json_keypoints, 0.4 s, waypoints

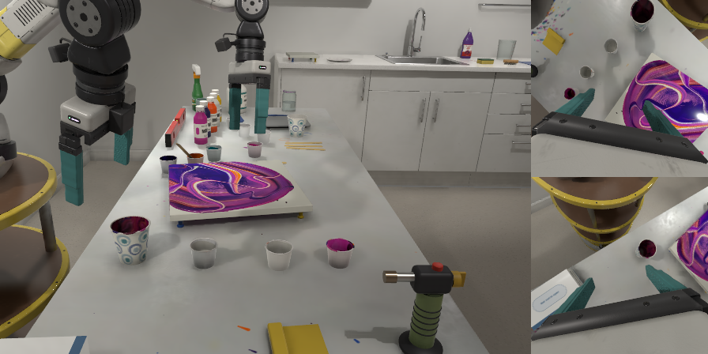R 492 -224 263, -20 27 -94, 34 92 20, 110. L 718 112 255, -3 -20 -98, -52 84 -16, 104. Camera 732 -889 522, 3 93 -36, 100 -2 2
{"right": {"points": [516.3, -256.6, 376.1, 470.5, -283.5, 250.4, 514.1, -163.7, 276.1]}, "left": {"points": [722.0, 135.9, 372.8, 686.2, 163.7, 245.6, 750.3, 59.4, 265.2]}}

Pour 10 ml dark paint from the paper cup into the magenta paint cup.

{"right": {"points": [517.5, -243.1, 325.3, 453.5, -245.7, 204.8, 519.6, -138.7, 237.4]}, "left": {"points": [766.0, 108.7, 331.4, 723.9, 108.5, 204.8, 810.0, 33.9, 230.0]}}
